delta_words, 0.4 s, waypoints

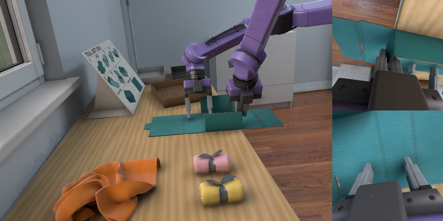R 80 373 917, -2 93 -37, -100 0 4, 65. L 205 343 831, 1 91 42, -100 0 1, 10. Base. Camera 1172, -4 35 93, 99 11 0

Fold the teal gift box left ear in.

R down 6 near 1 tipaway 0 open 1 L left 14 away 1 ccw 18 tipright 2 close 1 B500500500
